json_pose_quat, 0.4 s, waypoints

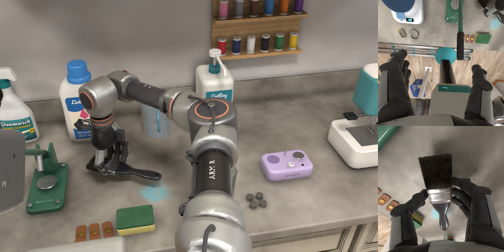R 660 -120 972, 2 -1 -100, 88 -48 2, 45, tips 0 -34 144, 23 27 146, 0 28 146, -23 29 147. L 465 134 1319, 0 0 -100, 0 -100 0, 126, tips 0 76 145, 23 -74 147, 0 -74 147, -23 -74 147. Base. Camera -161 -207 1670, 80 -14 -58, -18 -98 -1
{"right": {"position": [0.660, -0.120, 0.972], "rotation": [0.009, 0.861, 0.508, 0.006], "gripper": 0.045, "thumb": [0.000, -0.034, 0.144], "index": [0.023, 0.027, 0.146], "middle": [0.000, 0.028, 0.146], "ring": [-0.023, 0.029, 0.147]}, "left": {"position": [0.465, 0.134, 1.319], "rotation": [0.000, 1.000, 0.000, 0.000], "gripper": 0.126, "thumb": [0.000, 0.076, 0.145], "index": [0.023, -0.074, 0.147], "middle": [0.000, -0.074, 0.147], "ring": [-0.023, -0.074, 0.147]}, "base": [0.000, 0.000, 0.000]}

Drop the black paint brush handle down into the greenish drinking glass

{"right": {"position": [0.593, -0.176, 1.087], "rotation": [-0.022, 0.882, 0.422, 0.206], "gripper": 0.030, "thumb": [0.000, -0.003, 0.133], "index": [0.023, 0.012, 0.142], "middle": [0.000, 0.012, 0.142], "ring": [-0.023, 0.011, 0.142]}}
